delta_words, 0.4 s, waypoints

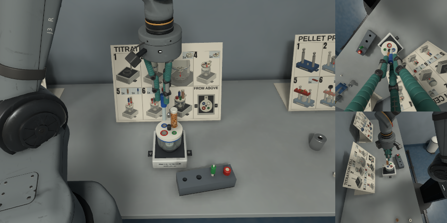R -24 439 527, 0 100 -1, -100 0 0, 16. Base. Camera 702, -2 69 73, 100 3 0

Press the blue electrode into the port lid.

R left 4 down 16 away 14 tipaway 1 close 9 B500501500
